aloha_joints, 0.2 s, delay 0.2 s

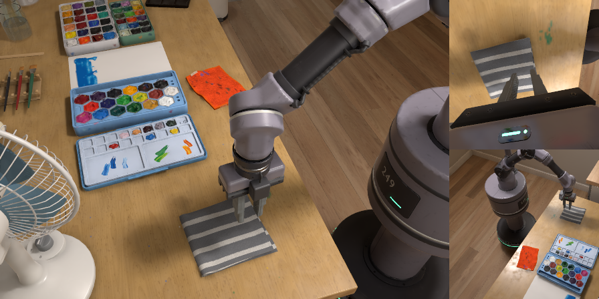R joints -3 41 92 -15 56 72, 539 28 810, 0 0 -100, -99 -11 0, 30. Torso joints 19. Camera 704 442 1480, -18 -65 -74, -96 27 0
[-0.053, 0.708, 1.603, -0.255, 0.969, 1.255, 0.27, 0.019]

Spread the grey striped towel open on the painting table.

[-0.047, 0.751, 1.613, -0.237, 0.908, 1.266, 0.27, 0.019]
